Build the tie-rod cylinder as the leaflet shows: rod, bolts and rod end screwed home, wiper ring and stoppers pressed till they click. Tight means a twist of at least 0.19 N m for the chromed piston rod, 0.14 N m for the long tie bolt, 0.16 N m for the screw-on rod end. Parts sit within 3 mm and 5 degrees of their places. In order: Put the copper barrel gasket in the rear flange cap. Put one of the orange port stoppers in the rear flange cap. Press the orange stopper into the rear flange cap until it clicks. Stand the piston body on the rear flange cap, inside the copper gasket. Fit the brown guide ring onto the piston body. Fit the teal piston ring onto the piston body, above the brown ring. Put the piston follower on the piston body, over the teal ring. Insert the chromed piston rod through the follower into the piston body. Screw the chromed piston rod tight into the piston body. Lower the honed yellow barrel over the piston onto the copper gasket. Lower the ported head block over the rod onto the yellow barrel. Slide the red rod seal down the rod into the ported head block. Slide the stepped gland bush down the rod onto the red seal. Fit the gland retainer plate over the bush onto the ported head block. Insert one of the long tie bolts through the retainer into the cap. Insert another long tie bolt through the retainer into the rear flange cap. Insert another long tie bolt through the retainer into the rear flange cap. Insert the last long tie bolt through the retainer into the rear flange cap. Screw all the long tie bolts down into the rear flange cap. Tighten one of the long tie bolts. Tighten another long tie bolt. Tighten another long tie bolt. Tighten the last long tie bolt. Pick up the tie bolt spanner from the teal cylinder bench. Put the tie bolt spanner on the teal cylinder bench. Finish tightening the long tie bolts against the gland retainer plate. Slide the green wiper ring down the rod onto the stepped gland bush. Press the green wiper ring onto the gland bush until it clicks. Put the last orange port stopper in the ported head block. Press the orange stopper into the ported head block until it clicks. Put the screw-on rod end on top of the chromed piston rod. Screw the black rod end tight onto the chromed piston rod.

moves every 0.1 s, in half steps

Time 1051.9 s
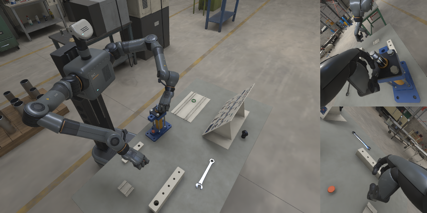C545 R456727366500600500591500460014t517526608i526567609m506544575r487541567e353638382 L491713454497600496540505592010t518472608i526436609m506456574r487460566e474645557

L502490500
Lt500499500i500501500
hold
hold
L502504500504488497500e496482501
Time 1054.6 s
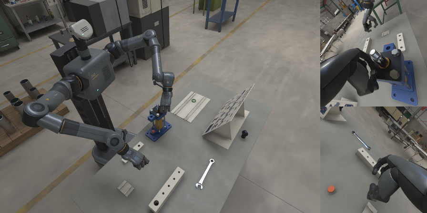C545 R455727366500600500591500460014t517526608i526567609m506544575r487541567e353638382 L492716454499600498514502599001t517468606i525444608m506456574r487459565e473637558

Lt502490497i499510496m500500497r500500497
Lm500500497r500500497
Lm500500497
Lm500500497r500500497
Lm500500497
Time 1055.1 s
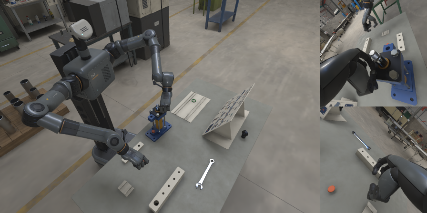C545 R455727366500600500591500460014t517526608i526567609m506544575r487541567e353638382 L491716454500600499514501599000t516467606i525444608m506456568r487459560e473637558

Lm500500497r500499497
Lm500500497
Lm500500497r500499498
Lr500499498
L508506500m500499498
L508506500498502500500r500499499
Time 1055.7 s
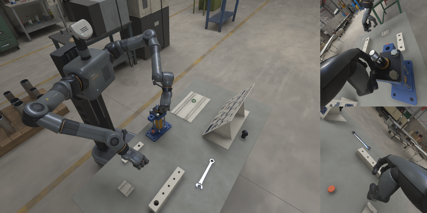C545 R455727366500600500591500460014t517526608i526567609m506544575r487541567e353638382 L491716454500600499514501599000t516467606i525444608m506456564r487458557e473637557

hold
L508506500498504502500t502490497
hold
L508508498
L508506498498502500500
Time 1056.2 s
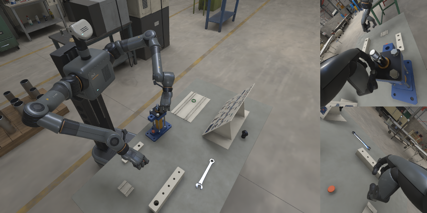C545 R455727366500600500591500460014t517526608i526567609m506544575r487541567e353638382 L491716454500600499517501599000t516465605i525445607m506455563r486457556e473638557

Lt503492498
hold
hold
L505504503500504498500t503490497i499511495
L504504501500506498500t503486494i499514492
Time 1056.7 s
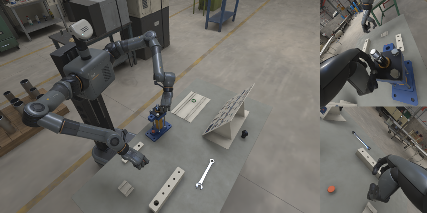C545 R456727366500600500591500460014t517526608i526567609m506544575r487541567e353638382 L492716454498600498518502598000t516465605i525445607m506455563r486457556e473639558

L504504501t503486494
Li499514492
hold
L502504502501502496500
hold
hold
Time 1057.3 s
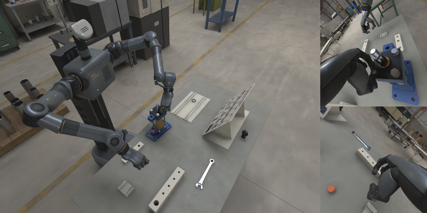C545 R456727366500600500591500460014t517526608i526567609m506544575r487541567e353638382 L492716453498600498520502598000t516465605i525445607m506455563r486457556e474640557

L503504504500504498500
L503504504500506498500
L503504504502506498500
L502504502501504496500
hold
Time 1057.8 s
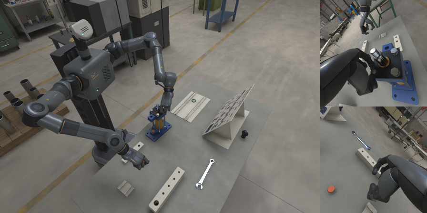C545 R456727366500600500591500460014t517526608i526567609m506544575r487541567e353638382 L492716453498600498522502597000t516465605i525445607m506455563r486457556e474641557

hold
L503504504502506498500
L500504502502508498500
hold
hold
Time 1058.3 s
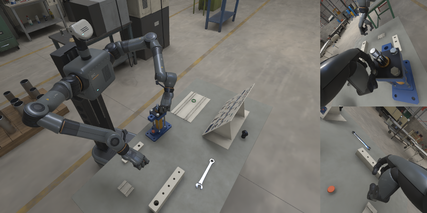C545 R456727366500600500591500460014t517526608i526567609m506544575r487541567e353638382 L492716453498600498525502597000t516465605i525445607m506455563r486457556e474642557

L501504504499506496500
L501504504499508496500
hold
hold
L500504502501506496500
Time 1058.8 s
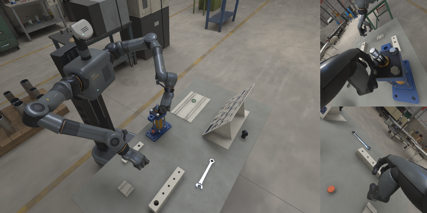C545 R456727366500600500591500460014t517526608i526567609m506544575r487541567e353638382 L492716453498600498528503596000t516465605i525445607m506455563r486457556e474643557

L500504502501508496500
hold
hold
hold
L497506507t506488495i499515492
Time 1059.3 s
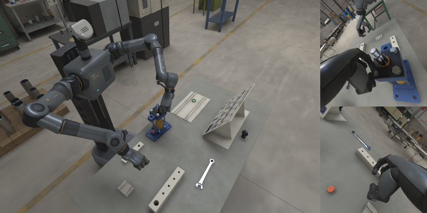C545 R456727366500600500591500459014t517526608i526567609m506544575r487541567e353638382 L492716452498600499531501595000t514460604i525447606m506455563r486457556e474643556

R501496504 L496504511
R501496506 L496498511t505496500i499507496m500501503r500501502
L502500510t501511506i500495499m500502507r500501505
L506490509t499520506i501488500m500499508r500502509
L512482508494500503500t499520506i501487501m500500509r500502508
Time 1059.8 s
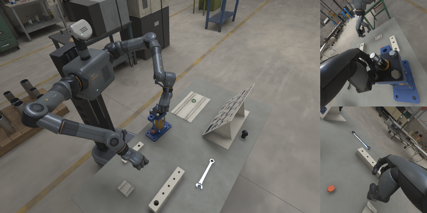C545 R455727366500600500591500459014t517526608i526567609m506544575r487541567e353638382 L491714453501600500530500595000t515459604i525443608m506456569r487459561e474641556

L505490507495492505500t503513503i501492501r500501505
L497490505494484503500t503506502r500500502e495482517
R493498497 L492490500496480503500r500500501e492474514
R494498499 L494494499498480500500e493474505
R498500498 L498498498500488500500
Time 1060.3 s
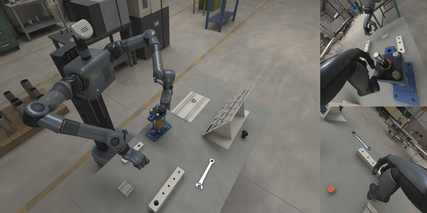C545 R456727366500600500591500460014t517526608i526567609m506544575r487541567e353638382 L491712454499600496516504599010t517472607i526435609m506456575r487460567e472637560

hold
R502500500
R500500502 L500500502
L498500502500498500500
L500504502
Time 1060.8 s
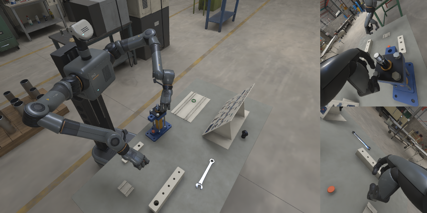C545 R456727366500600500591500460014t517526608i526567609m506544575r487541567e353638382 L492712454499600497515504599010t517472607i526435609m506456575r487460567e472636560

L502508502
L502510502500498500500
L502510500
L500510500
L498508500
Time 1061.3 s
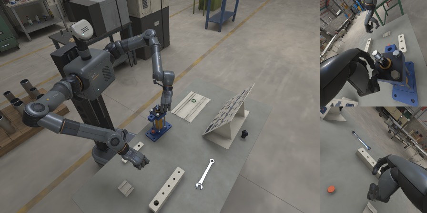C545 R456727366500600500591500460014t517526608i526567609m506544575r487541567e353638382 L492715454499600497513503599010t517472607i526435609m506456575r487460567e473637559

L498506500
L500504500
hold
hold
hold
L500500500498498500500t500495500i500505500
